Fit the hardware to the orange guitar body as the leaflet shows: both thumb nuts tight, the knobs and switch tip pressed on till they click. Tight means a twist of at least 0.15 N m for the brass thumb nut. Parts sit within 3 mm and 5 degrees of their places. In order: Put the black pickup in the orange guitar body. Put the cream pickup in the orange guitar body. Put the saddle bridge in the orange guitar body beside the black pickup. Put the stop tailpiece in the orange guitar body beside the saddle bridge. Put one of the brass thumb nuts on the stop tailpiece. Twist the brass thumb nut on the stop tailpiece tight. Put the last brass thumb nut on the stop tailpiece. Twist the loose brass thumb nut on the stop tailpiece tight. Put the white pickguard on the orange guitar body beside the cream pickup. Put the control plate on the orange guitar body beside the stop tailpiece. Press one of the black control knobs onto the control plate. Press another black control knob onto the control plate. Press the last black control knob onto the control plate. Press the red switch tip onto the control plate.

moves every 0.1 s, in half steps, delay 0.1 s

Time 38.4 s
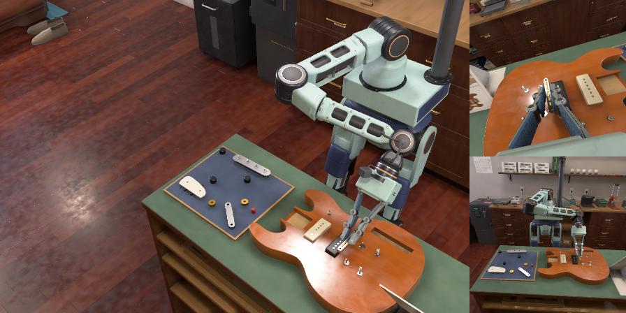C542 R560786479448566446428499569012e526724570

R515502484
R507504493
hold
hold
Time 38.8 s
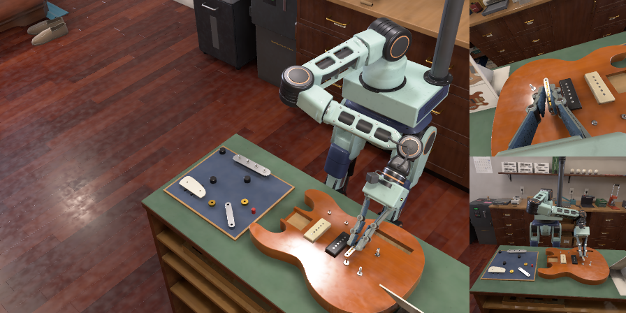C542 R563786476448566446428500569012e529722564

hold
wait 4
R500504500500502500500
R500506500
R501506499
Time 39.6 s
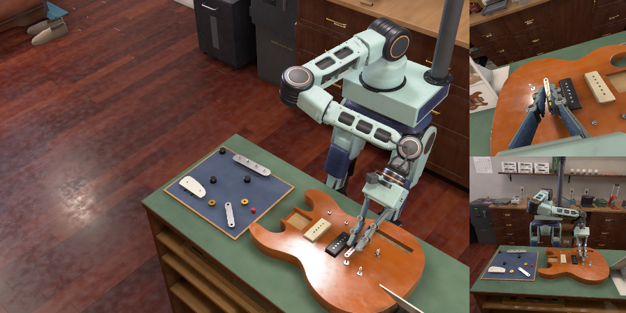C542 R563787476448567446428500569012e529722564

R501508499
R500510500
R500510500
R501510501
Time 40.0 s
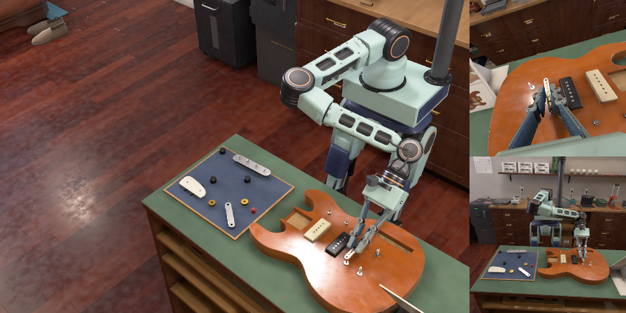C542 R563789476448566446428500569012e530723564

R501510501
R500510500
R500510500500500497500
R500510500e500514503
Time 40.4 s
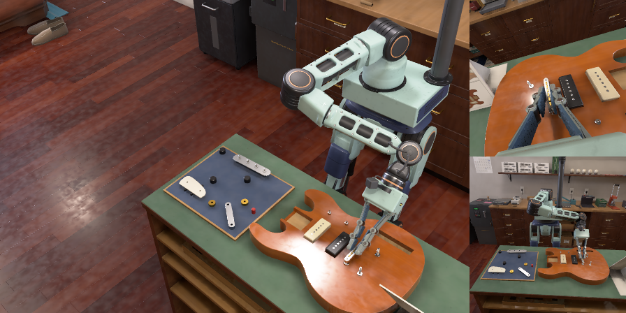C542 R563791476448567446428500569012e530724564

R500508500500500500500
hold
hold
R500500500501500499514
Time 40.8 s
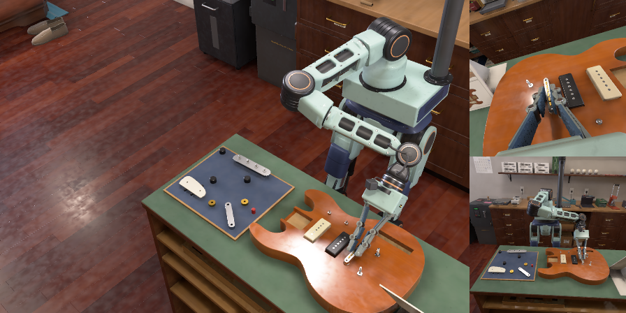C542 R563792476448566446428500569012e530725564

R500500500501500499509
hold
hold
hold
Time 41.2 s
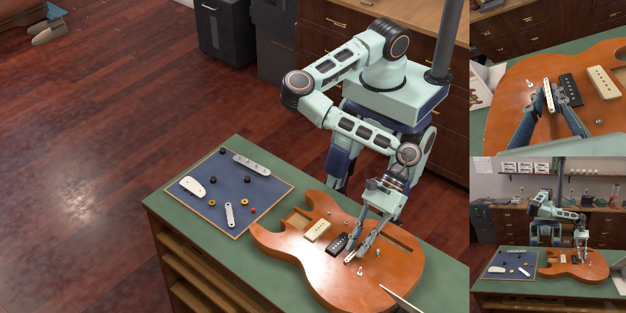C542 R563792476449567446428501569021e530725564

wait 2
R500486500
R499474501500500500531
R492470506
R481470512e487488520
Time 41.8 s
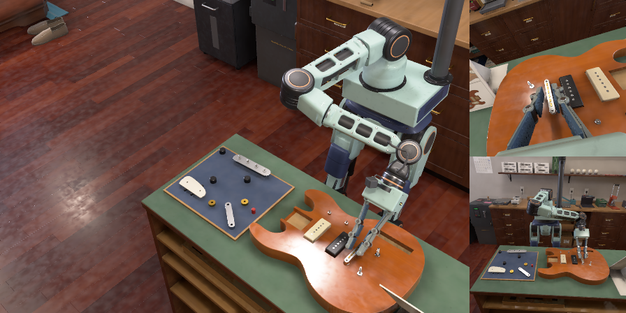C542 R563789476449567446428501569022e530723564

R459476525500496500500e466482550
R435484539500490500500e450478585
R417490549500482500500e441472622
R408490554500474500500e442468653
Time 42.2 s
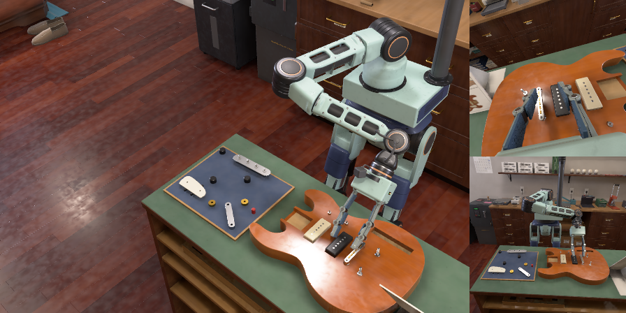C542 R555785481451567445426500567052e523719575

R405498557501468499500e457468666
R408498557501464499500e474460671
R408498557501464499500e494454659
R408502557501464499500
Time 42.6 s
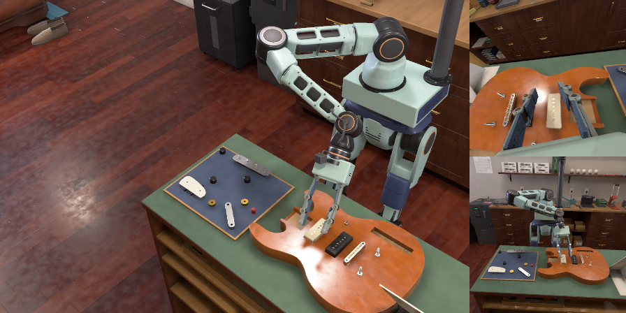C542 R534783493464568436412500548052e513711610

R409504555501464499500
R411506557501464499500
R413506554500466497500
R416506548499468499500
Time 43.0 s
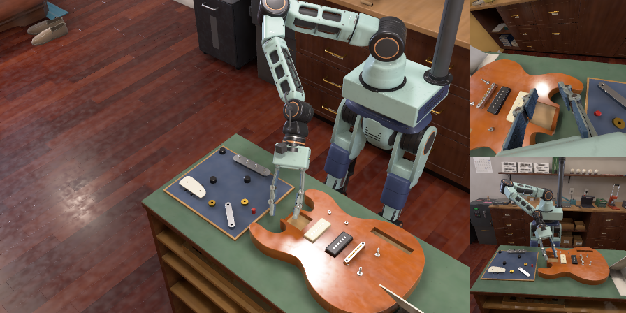C542 R514785506483569430403500523052e518695633

R412502547499468501500e544382407
R409500550500468503500e528434409
R413506554503470500500e506488440
R416514554503476500500e489522468
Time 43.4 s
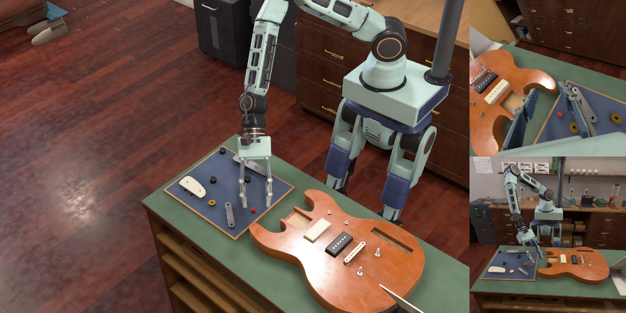C542 R495785517501568427400499498052e526673619

R430518547501484499500e481534485
R445516537501492499500e483532495
R463512523
R475510515
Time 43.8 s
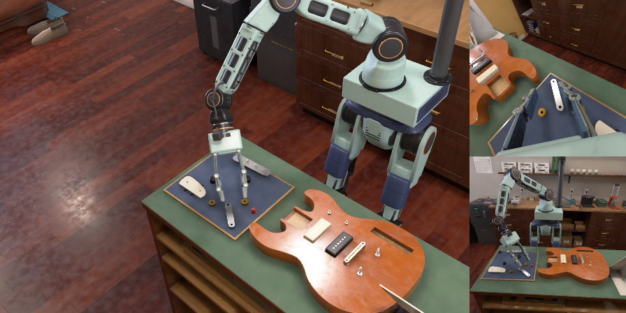C542 R479788528511569429401500485052e522679615

R488506508
R494502503
hold
hold
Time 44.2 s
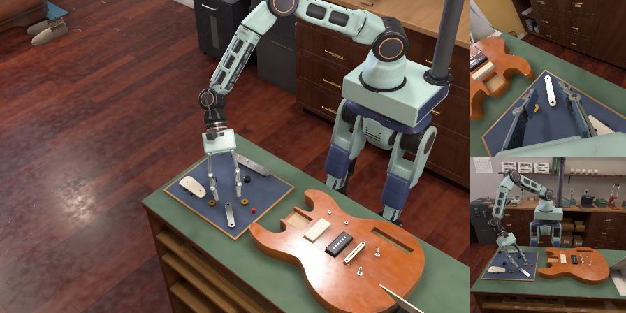C542 R475789530511569429401500485052e521681615

hold
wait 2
R502504489500500500481
R503508476
R505522467
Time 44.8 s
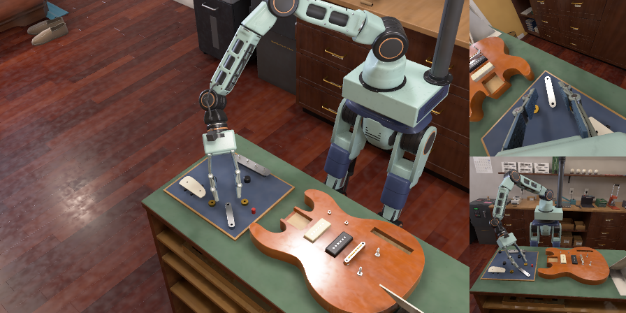C542 R476790528511569429401500485050e521681614

R505536467
R503544479
R500544492
R500532500
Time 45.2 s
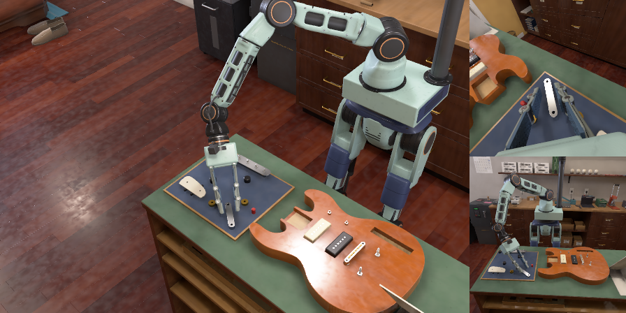C542 R476798523511569429401500485033e519687610

R500520500
hold
R500502500
hold
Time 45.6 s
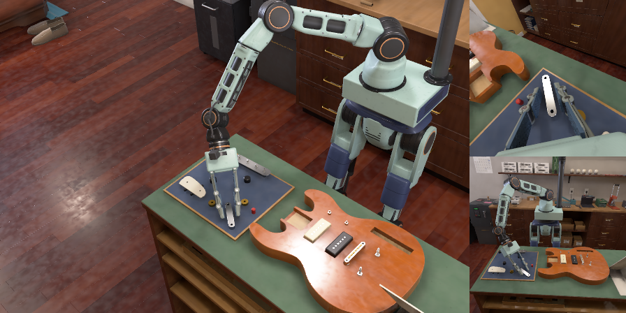C542 R476802523511569429401500485033e518691610

R500500500500500500476
R500500500
hold
hold
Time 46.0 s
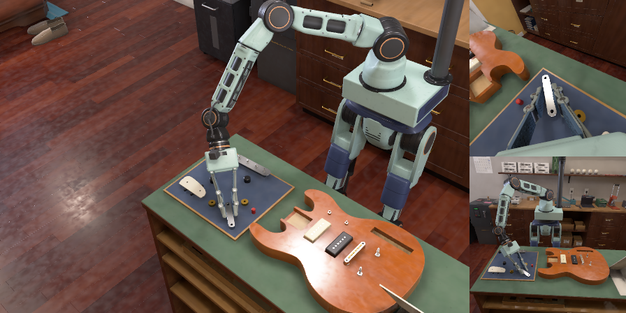C542 R476802523511569429401500485019e518691610

hold
hold
R500494500
R500482500
R500466500
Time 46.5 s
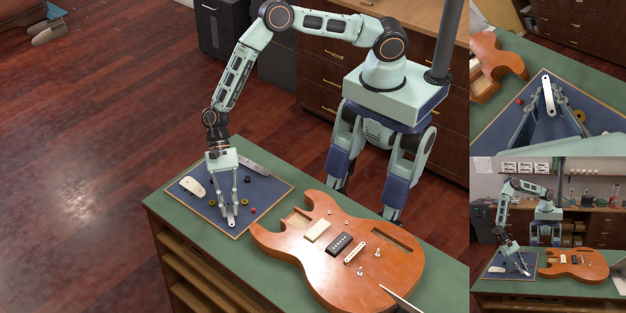C542 R476801523511569429401500485018e518690610

R500454500
R500456500
R501468501
R500480500
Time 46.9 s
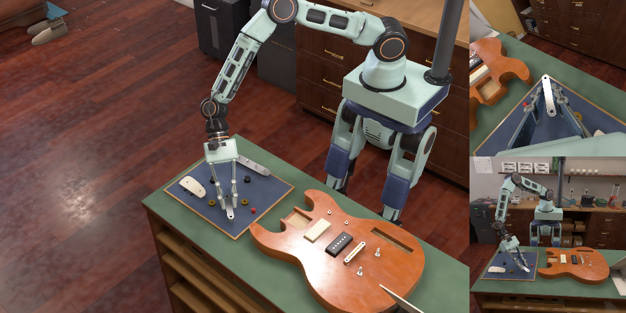C542 R476792523511569429401500485018e520684610

hold
hold
hold
R510496495e502496507
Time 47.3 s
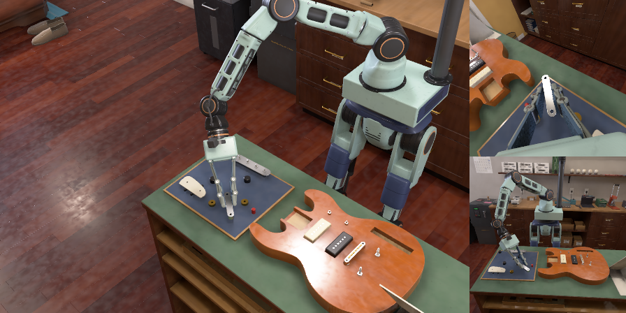C542 R476790523511569429401500485018e521682610

R523492486e506486508
R545486474501504501500
R563482463500508500500
R578480455500514500500
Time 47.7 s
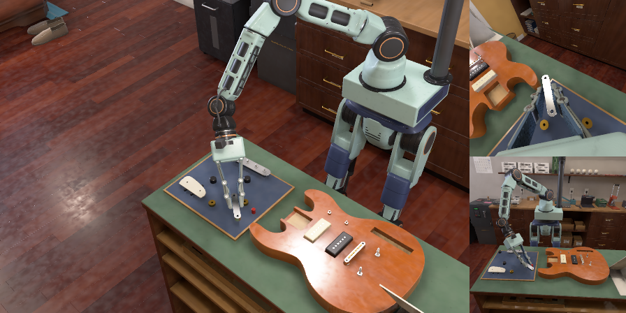C542 R483788518509569429401500487018e522679611

R585482451500522500500
R588486450500526500500
R590490452500528497500
R588492453500528497500e455600583
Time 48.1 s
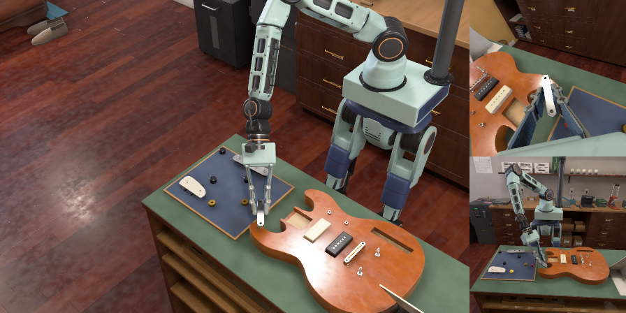C542 R505785506494570429400500508018e524676619

R587490452500530500500e450628555
R584484446499532501500e460618499
R585486445499532501500
R587492449499532501500
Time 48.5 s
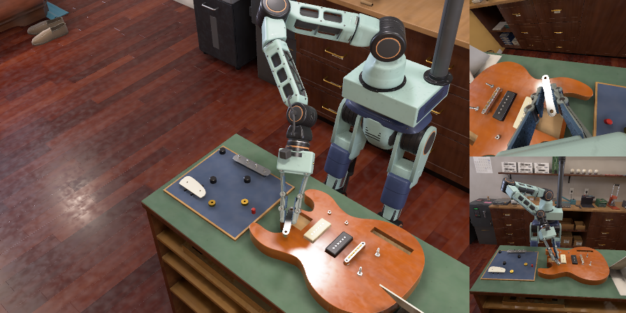C542 R522783497480570432404500528018e516696624

R590494449499532501500
R588498448500530500500
R588500450500530500500
R588500450500532500500e542522352
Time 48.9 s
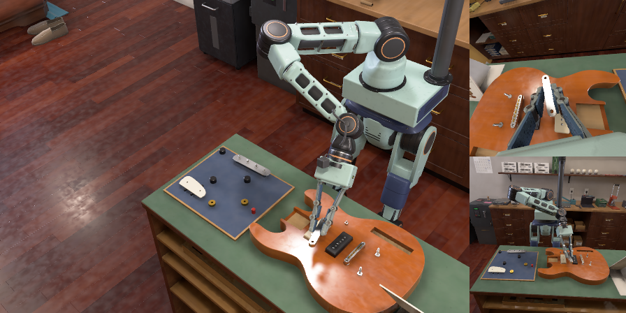C542 R541782485464570438413500550018e516705600

R588500450501530501500e555526356
R584504452501524501500e560526374
R578504455500516500500e566520395
R566506463500510500500e554516422
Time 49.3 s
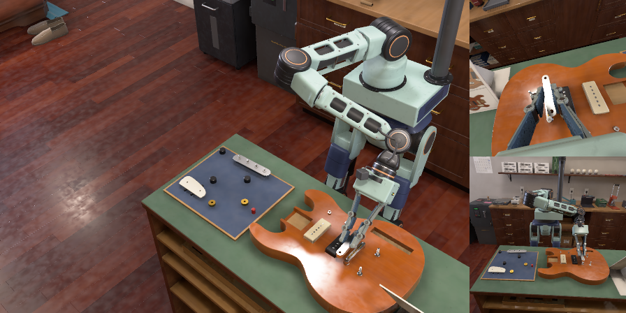C542 R560782474452570447425500567018e527710569

R552506472e539516449
R534506480497500500500
R521506489
R510502495
